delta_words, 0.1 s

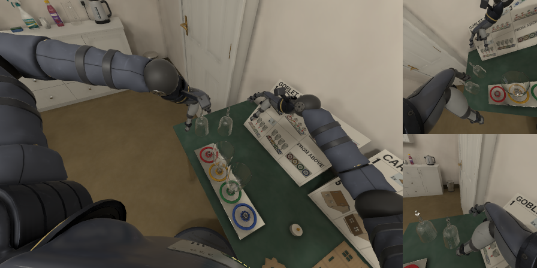R 227 452 508, -56 81 18, 10 -15 98, 92, tips 15 -7 124, 24 100 126, 6 100 125, -10 40 66, -21 39 60. L -10 369 364, 0 100 0, -60 0 -80, 96, tips 15 10 123, 24 -100 126, 6 -105 125, -10 -40 66, -21 -39 60. Base. Head 20 51. Camera 672, 0 78 62, 100 0 0

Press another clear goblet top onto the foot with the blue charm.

R left 4 down 2 away 18 tipnear 6 cw 5 tipright 2 open 1t500499500m500500500r500500500l500500499 L right 0 tipaway 0t500500500i500496498m500500500r500500500l500500500 B500500500 E499500
